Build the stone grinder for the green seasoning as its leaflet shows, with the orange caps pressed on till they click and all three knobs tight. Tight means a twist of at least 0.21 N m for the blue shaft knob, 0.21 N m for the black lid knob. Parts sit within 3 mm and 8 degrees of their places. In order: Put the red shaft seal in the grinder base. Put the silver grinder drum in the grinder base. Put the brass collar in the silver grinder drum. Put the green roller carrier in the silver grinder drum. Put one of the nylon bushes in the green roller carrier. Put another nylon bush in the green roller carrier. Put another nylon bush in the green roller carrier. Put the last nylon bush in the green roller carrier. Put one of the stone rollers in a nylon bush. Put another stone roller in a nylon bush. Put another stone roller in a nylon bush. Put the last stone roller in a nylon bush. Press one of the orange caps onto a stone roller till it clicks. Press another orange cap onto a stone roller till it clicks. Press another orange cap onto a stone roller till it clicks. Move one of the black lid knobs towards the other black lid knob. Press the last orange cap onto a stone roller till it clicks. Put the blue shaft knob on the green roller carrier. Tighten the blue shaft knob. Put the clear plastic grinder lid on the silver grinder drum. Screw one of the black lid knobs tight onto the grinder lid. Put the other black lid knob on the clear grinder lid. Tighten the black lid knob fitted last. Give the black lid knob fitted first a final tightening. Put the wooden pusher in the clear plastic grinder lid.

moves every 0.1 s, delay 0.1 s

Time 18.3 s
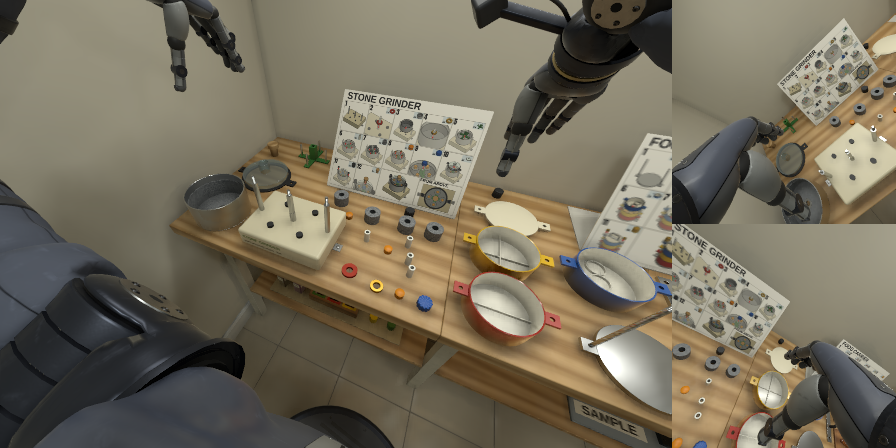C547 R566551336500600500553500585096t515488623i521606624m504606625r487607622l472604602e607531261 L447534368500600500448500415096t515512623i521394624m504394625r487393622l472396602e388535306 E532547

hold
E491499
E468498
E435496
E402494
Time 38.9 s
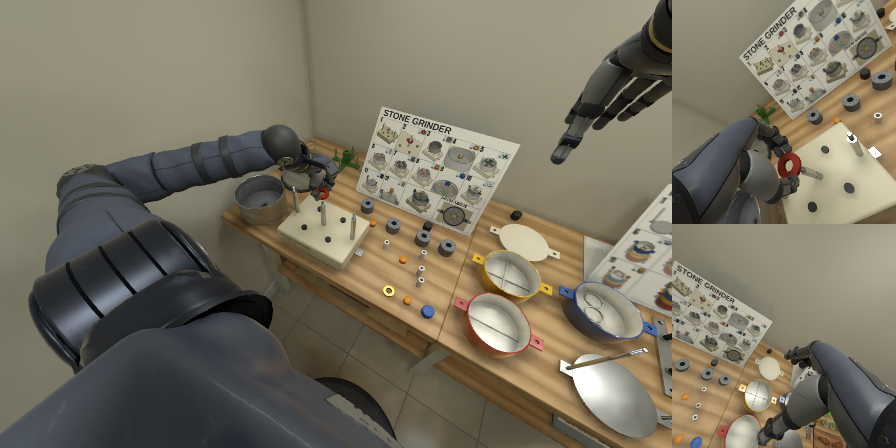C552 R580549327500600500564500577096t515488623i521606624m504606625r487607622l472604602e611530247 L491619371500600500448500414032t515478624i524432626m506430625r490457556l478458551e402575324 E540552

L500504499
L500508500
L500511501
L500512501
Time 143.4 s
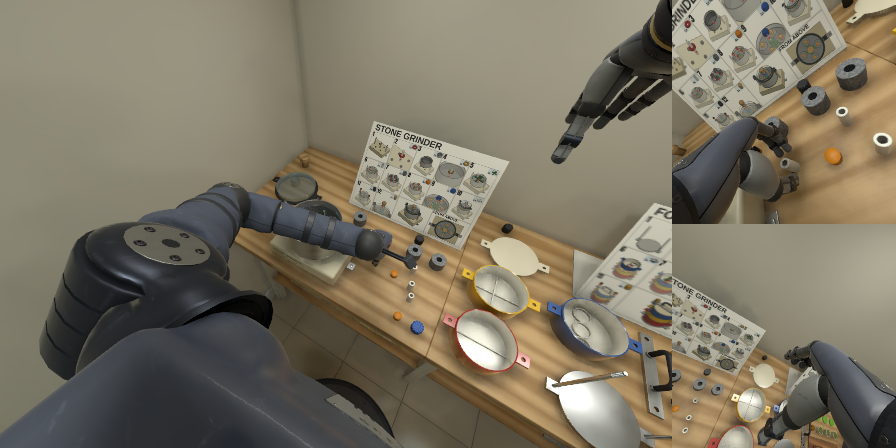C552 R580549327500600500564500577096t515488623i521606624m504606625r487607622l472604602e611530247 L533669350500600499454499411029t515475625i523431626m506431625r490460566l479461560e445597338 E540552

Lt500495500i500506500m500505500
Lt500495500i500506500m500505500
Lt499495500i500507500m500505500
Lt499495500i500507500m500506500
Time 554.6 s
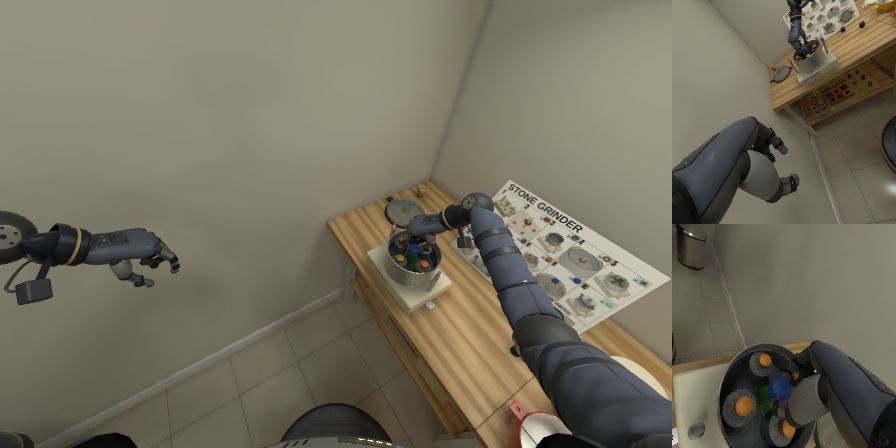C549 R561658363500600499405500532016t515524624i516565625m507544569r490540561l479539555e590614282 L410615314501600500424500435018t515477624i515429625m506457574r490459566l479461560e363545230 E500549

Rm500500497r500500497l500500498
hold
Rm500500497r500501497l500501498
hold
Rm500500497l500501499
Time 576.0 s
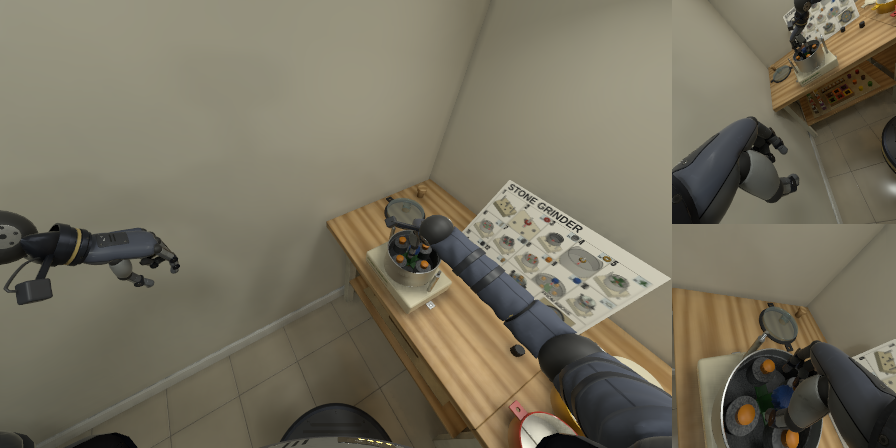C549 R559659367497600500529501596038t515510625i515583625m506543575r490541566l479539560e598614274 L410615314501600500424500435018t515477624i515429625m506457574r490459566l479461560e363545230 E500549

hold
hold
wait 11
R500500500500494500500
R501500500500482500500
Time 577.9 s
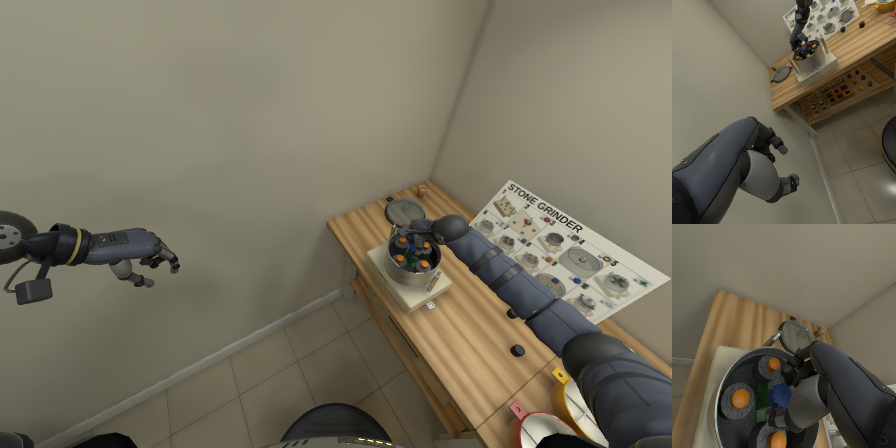C549 R560659366497600499488501599038t515510625i515583625m506543575r490541566l479539560e605609274 L410615315501600500424500435018t515477624i515429625m506457574r490459566l479461560e363545231 E500549

R501500500500478501500
R501500500500479500500
R500500500500480500500
R499500499500480501500
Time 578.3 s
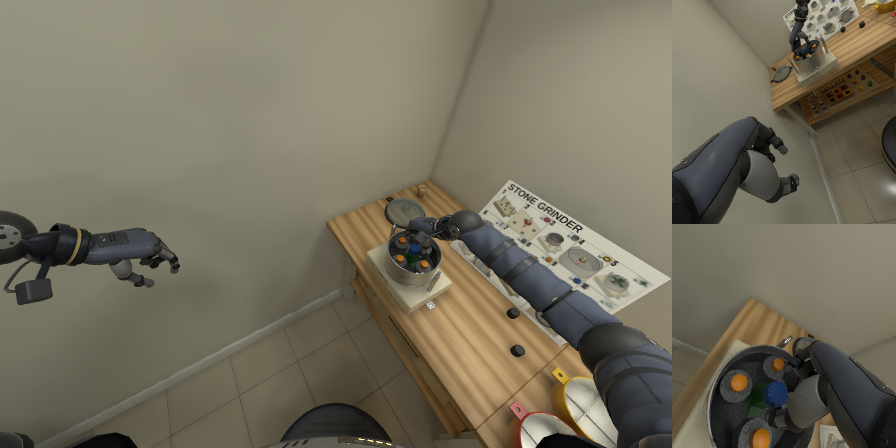C549 R561659366498600498461501592038t515510625i514583625m506543575r490541566l479539560e609605275 L410615314501600500424500435018t515477624i515429625m506457574r490459566l479461560e363545230 E500549

R498500499500480501500
R498500500500504500500i503500501
hold
R497499498
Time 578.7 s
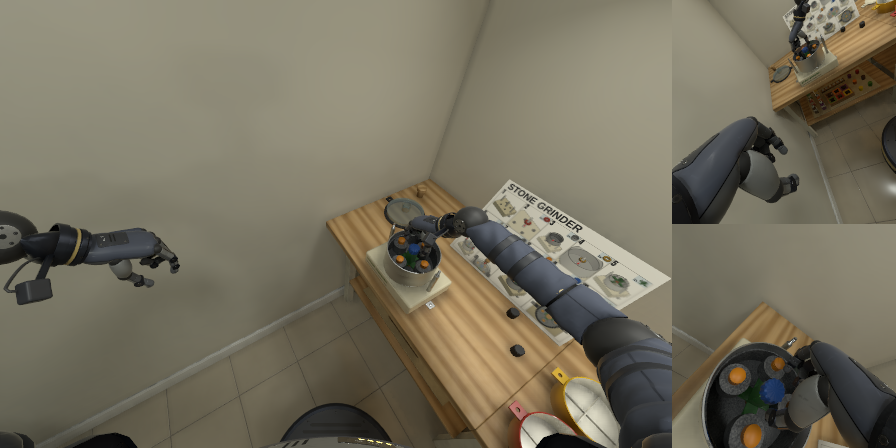C549 R561659367498600498454501589038t515510625i514583626m506543575r490541566l479539560e609603276 L410615314501600500424500435018t515477624i515430625m506457574r490459566l479461560e363545230 E500549

Ri502501500
hold
R498500499500500500500t500494500i503508500
R498500499500502500500t500486500i502518499
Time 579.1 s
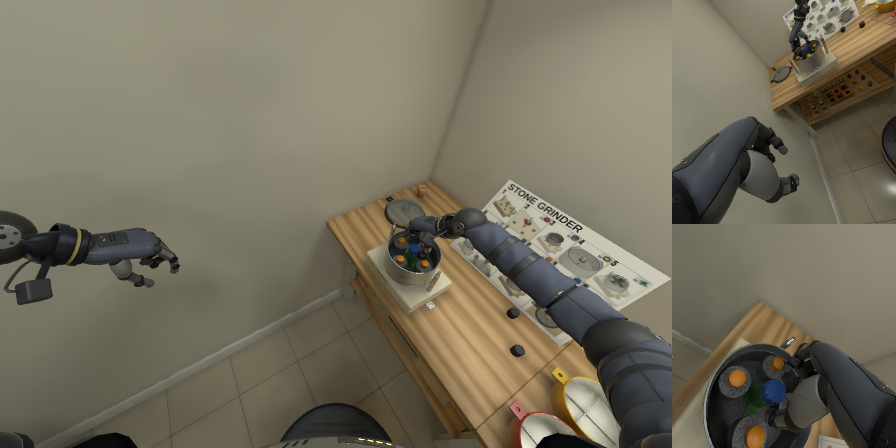C549 R562659367498600498455501589038t515510625i515583626m506543575r490541566l479539560e609603276 L410615314501600500424500435018t515477624i515430625m506457574r490459566l479461560e363545230 E500549

R498500499500503500500i502521499
R498500500500504500500i501515498
R500500500500504500500i499500500
R501500500500504500500i498494501
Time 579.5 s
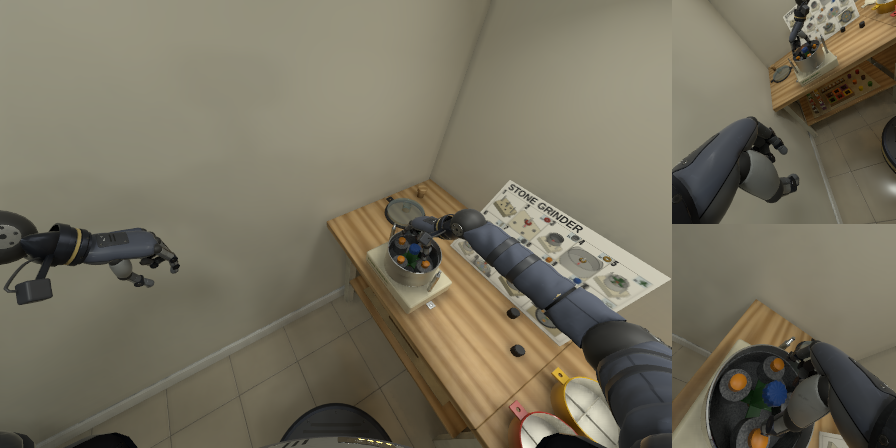C549 R562659367498600498459501591062t515496625i517603625m506543575r490541566l479539560e610604275 L410615315501600500424500435018t515477624i515430625m506457574r490459566l479461560e363545231 E500549

R501500500500504500500i498497500
R500500500500504500500i499501499
R499500500500504500500
R499500500500504500500
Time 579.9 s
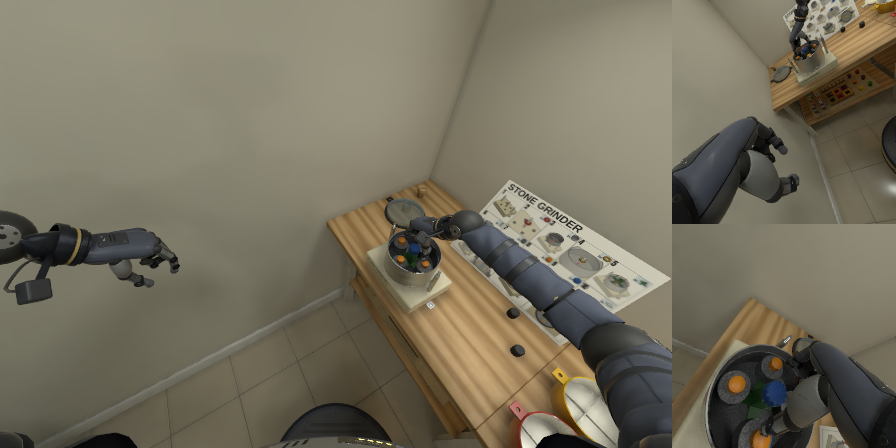C549 R561659367498600499465500594058t515496625i515594627m506543575r490541566l479539560e609605275 L410615315501600500424500435018t515477624i515430625m506457574r490459566l479461560e363545231 E500549

hold
R501500500i500504498
Ri500504498
Ri500504498
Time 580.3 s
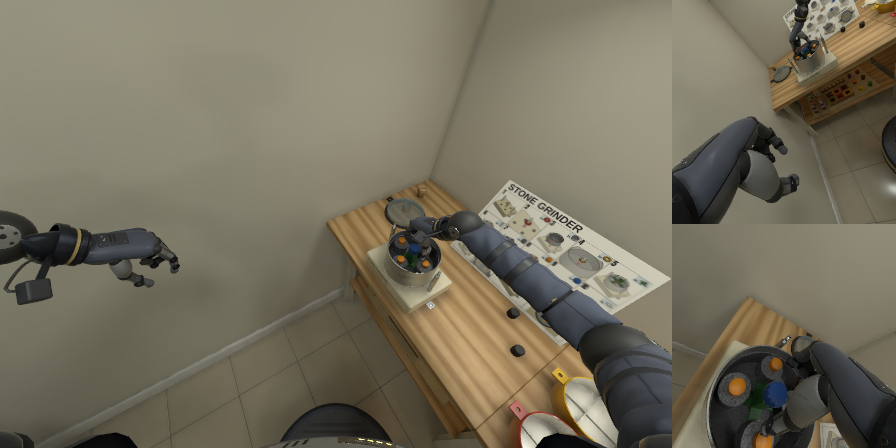C549 R561659367497600499467501595058t515496625i515593627m506543575r490541566l479539560e609605275 L410615314501600500424500435018t515477624i515430625m506457574r490459566l479461560e363545230 E500549

hold
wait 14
R500500500500498500500
R500500499500491500500
R500500499500484500500
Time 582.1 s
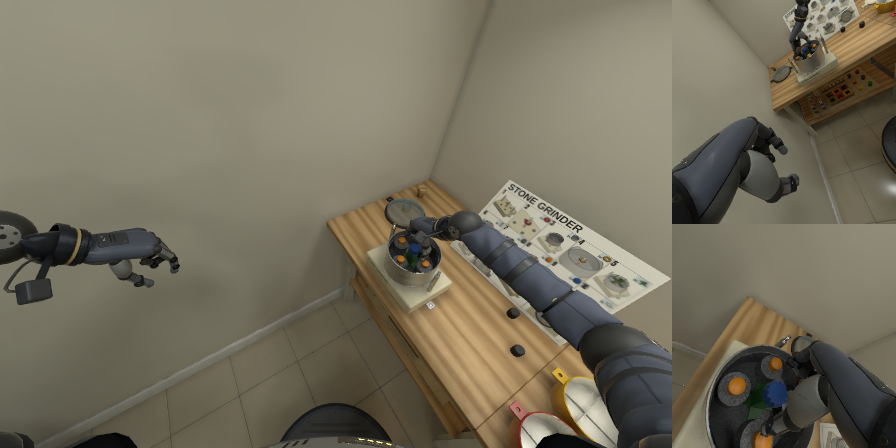C549 R561659367497600499466500594058t515496625i515593627m506543575r490541566l479539560e609605275 L410615314501600500424500435018t515477624i515430625m506457574r490459566l479461560e363545231 E500549

R499500500500481500500
R499500500500481500500i500505498
R499500499500479500500i501505498
R498501498499476500500i502505497
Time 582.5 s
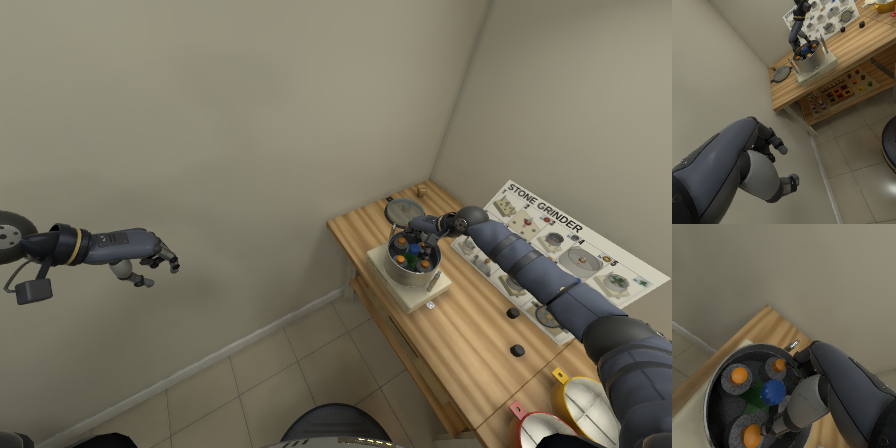C549 R562659367498600498444500583058t515496625i514594627m506543575r490541566l479539560e610602277 L410615314501600500424500435018t515477624i515430625m506457574r490459566l479461560e363545230 E500549

R498501498499475500500i502505497
R500500500500505500500i502505496
Ri501503498
Ri500499501
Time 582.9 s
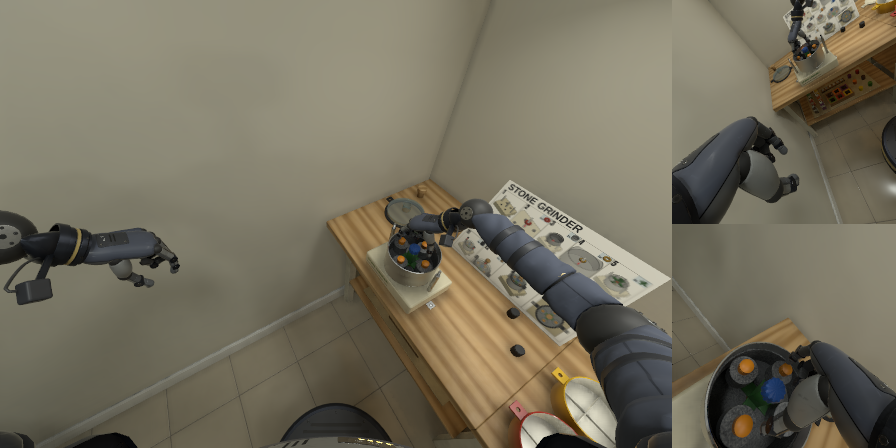C549 R562659366499600498429501570061t515496625i515599624m506543575r490541566l479539560e609601279 L410615314501600500424500435018t515477624i515430625m506457574r490459566l479461560e363545230 E500549

hold
R500499501i499497502
R499499501500501500500t500496500i499502501
R500500500500502500500t500492498i500507499
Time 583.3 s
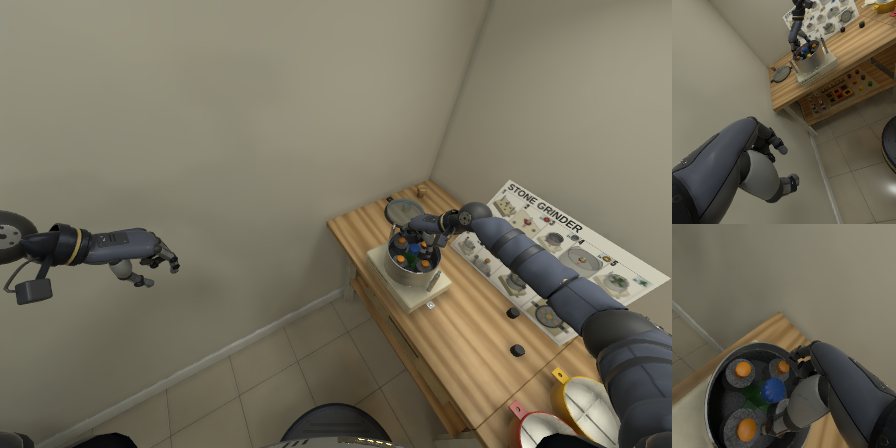C549 R562659367498600498433500574060t515496625i515599625m506543575r490541566l479539560e609601279 L410615315501600500424500435018t515477624i515430625m506457574r490459566l479461560e363545231 E500549

R500500499500503500500
R500499500501504500500
R501500500501504500500
R501500500500504500500
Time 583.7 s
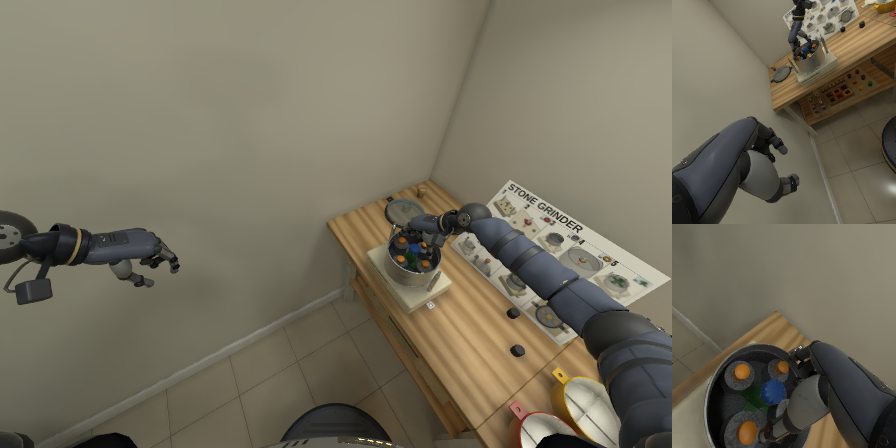C549 R561658367498600499437500578071t515488623i515604624m506543575r490541566l479539560e610601278 L410615315501600500424500435018t515477624i515430625m506457574r490459566l479461560e363545231 E500549

R500500500500504500500
R500500500500504500500
R500500499500504500500
R500500499500504500500
